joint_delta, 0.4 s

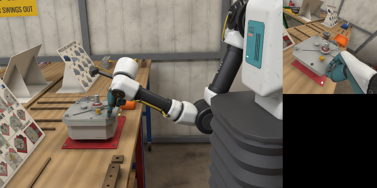R joints 15 1 105 -38 -101 83, 452 -342 1020, 30 -1 -96, -3 -100 0, 2, tips 15 36 124, 15 62 126, 6 44 75, -10 40 66, -21 39 59. Torso joints 462. Base. Camera 414 702 1442, -8 -94 -32, -99 10 -4

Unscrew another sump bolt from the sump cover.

R461566571650545315498t502516494i504481493m500500497r500500497l501500497 B500500500
